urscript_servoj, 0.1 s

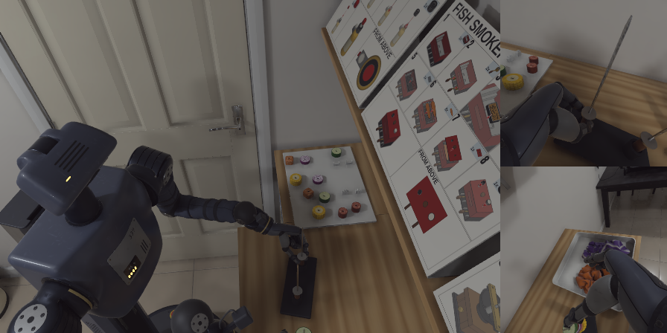R joints 95 48 -79 127 -125 96 -21, 540 -147 1177, 57 51 -64, 44 -85 -28, 96, tips 15 -12 123, 21 106 124, 4 106 125, -13 107 122, -28 104 102. L joints -15 19 3 127 13 -51 70, 486 241 912, 52 -57 -64, -75 -66 -2, 3, tips 16 -34 124, 16 -59 126, 7 -45 63, -10 -43 56, -22 -42 51. Torso joints 739. Base. Camera 594 -372 1967, -25 65 -72, 96 28 -8
servoj([1.6639, 0.8410, -1.3794, 2.2252, -2.1851, 1.6690, -0.3591]) # right
rq_move(0) # right
set_thumb([0.015, -0.012, 0.123]) # right
set_index([0.021, 0.106, 0.124]) # right
set_middle([0.004, 0.106, 0.125]) # right
set_ring([-0.013, 0.107, 0.122]) # right
set_little([-0.028, 0.104, 0.102]) # right
servoj([-0.2652, 0.3330, 0.0450, 2.2157, 0.2305, -0.8921, 1.2233]) # left
rq_move(247) # left
set_thumb([0.016, -0.034, 0.124]) # left
set_index([0.016, -0.059, 0.126]) # left
set_middle([0.007, -0.045, 0.063]) # left
set_ring([-0.010, -0.043, 0.056]) # left
set_little([-0.022, -0.042, 0.051]) # left
set_torso([0.739])
set_base([0.000, 0.000, 0.0000])

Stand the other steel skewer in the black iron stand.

servoj([-0.2712, 0.3301, 0.0448, 2.2155, 0.2263, -0.8825, 1.2215]) # left
rq_move(255) # left
set_thumb([0.018, -0.051, 0.118]) # left
set_index([0.019, -0.042, 0.119]) # left
set_middle([0.007, -0.044, 0.063]) # left
set_base([0.000, 0.000, 0.0002])
